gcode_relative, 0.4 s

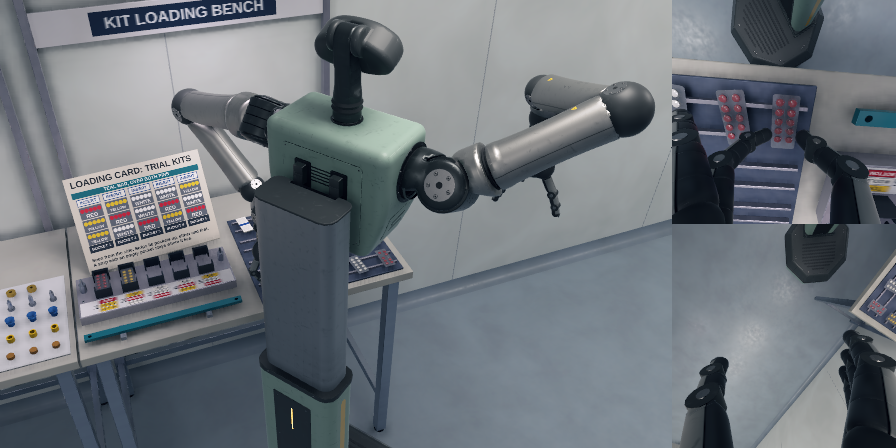R 411 -314 399, 0 0 -100, 0 100 0, 126, tips 0 -75 145, 23 74 147, 0 74 147, -23 74 147. L 117 300 47, 0 0 -100, -83 56 0, 26, tips 0 23 145, 23 -99 132, 0 -21 146, -23 -103 129. Base. Camera -956 -644 1312, 67 44 -60, 56 -83 1

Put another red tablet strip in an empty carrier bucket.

T2 G91 G1 X0.3 Y0.0 Z-13.0 A0.0 B0.0 C0.0 S26.5
T2 M100 (index) 0.0 -0.6 -1.0
